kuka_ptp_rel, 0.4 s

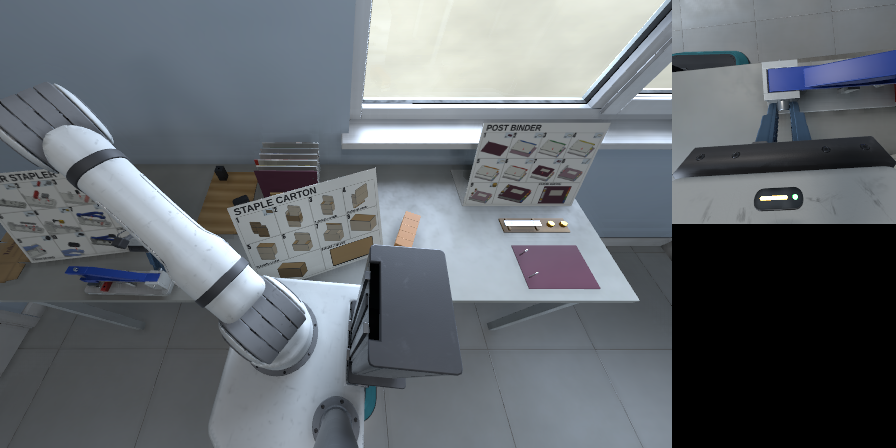R joints 32 51 103 32 49 -153, 500 -174 54, -3 50 -87, 100 7 0, 14. Torso joints 556. Base. Head -85 58. Camera -70 81 793, 5 -53 -85, -100 -9 0

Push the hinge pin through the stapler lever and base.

PTP_REL {A1 -0.14, A2 -0.22, A3 0.56, A4 0.25, A5 -0.33, A6 -0.18}
GRIP(0.2)
